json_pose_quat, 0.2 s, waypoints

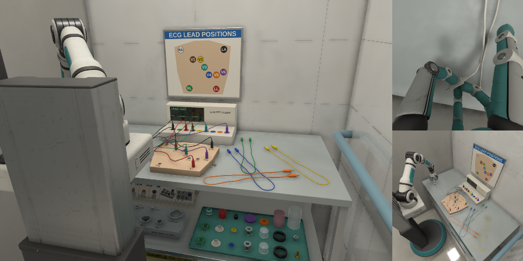R 483 423 35, 0 0 -100, -78 63 0, 10, tips 0 -13 129, 103 -34 137, 7 11 130, -7 11 131, -100 -33 140. Base. Camera -583 -429 570, 91 22 -35, 23 -97 -3
{"arm": {"position": [0.483, 0.423, 0.035], "rotation": [0.002, -0.433, 0.901, 0.002], "gripper": 0.010, "thumb": [0.000, -0.013, 0.129], "index": [0.103, -0.034, 0.137], "middle": [0.007, 0.011, 0.130], "ring": [-0.007, 0.011, 0.131], "little": [-0.100, -0.033, 0.140]}, "base": [0.000, 0.000, 0.000]}

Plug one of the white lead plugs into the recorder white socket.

{"arm": {"position": [0.483, 0.423, 0.095], "rotation": [-0.003, -0.435, 0.901, 0.000], "gripper": 0.000, "thumb": [0.000, -0.005, 0.124], "index": [0.097, -0.032, 0.141], "middle": [0.003, 0.004, 0.125], "ring": [-0.002, 0.004, 0.125], "little": [-0.098, -0.032, 0.141]}}
